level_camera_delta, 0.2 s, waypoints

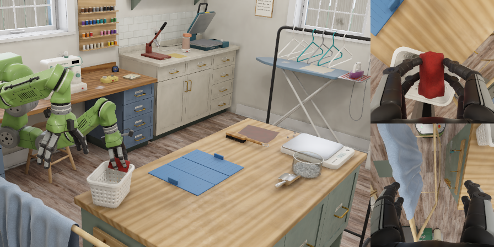R -360 609 1242, -1 100 0, 64 0 77, 126, tips 18 -74 147, 18 74 147, -18 74 147, -18 -74 147. L -238 842 1667, 27 96 -2, 3 -3 -100, 41, tips 18 29 147, 18 -28 147, -18 -31 147, -18 30 147. Camera 1924, 2 36 93, 100 -5 0

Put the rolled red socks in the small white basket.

R500500500500500500500 L458522493497499504497t500498499i500501500m500503499r500497500
